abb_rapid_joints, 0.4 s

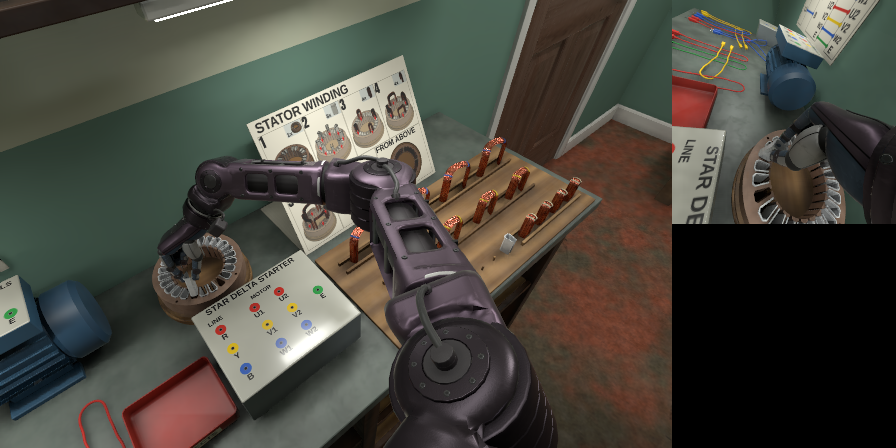R joints 60 59 -64 76 106 -56 -26, 541 -274 110, -13 23 -96, 82 57 2, 2, tips 13 28 105, 14 48 106, 5 37 57, -8 35 50, -18 34 46. Torso joints 675. Base. Camera 106 -46 674, 32 -59 -74, -90 -44 -4
MoveAbsJ [59.8,59.0,-64.4,75.9,105.7,-55.9,-26.5], vmax, fine, tool0;
g_MoveTo 1.8;
Set_thumb [12.9,28.0,104.9];
Set_index [13.6,47.8,105.9];
Set_middle [5.4,37.0,57.0];
Set_ring [-8.4,35.3,50.4];
Set_little [-18.2,33.9,45.7];
Set_torso [674.6];
Set_base [0.0,0.0,0.0];

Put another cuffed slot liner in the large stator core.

MoveAbsJ [59.1,58.2,-63.3,74.3,107.3,-55.9,-30.2], vmax, fine, tool0;
g_MoveTo 0.0;
Set_thumb [13.7,34.0,103.1];
Set_index [14.7,41.9,103.5];
Set_middle [5.4,37.0,56.8];
Set_ring [-8.4,35.3,50.2];
Set_little [-18.0,34.0,45.6];
Set_base [-0.1,0.0,0.0];
